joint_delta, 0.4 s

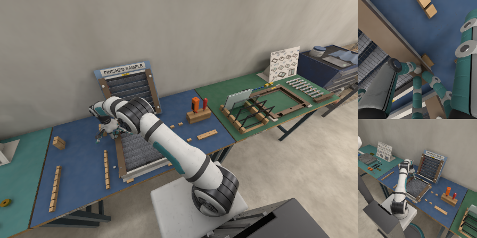R joints -31 60 62 0 58 36, 650 357 77, 0 0 -100, 100 -9 0, 19, tips 0 -17 146, 110 -36 132, 10 15 147, -11 14 147, -113 -37 129. Torso joints 753. Base. Camera 14 158 845, 59 -26 -77, -40 -92 0

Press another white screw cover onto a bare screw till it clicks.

R500500500500500500487t500506500i503499497m496495500r504495500l500500500 B500500500
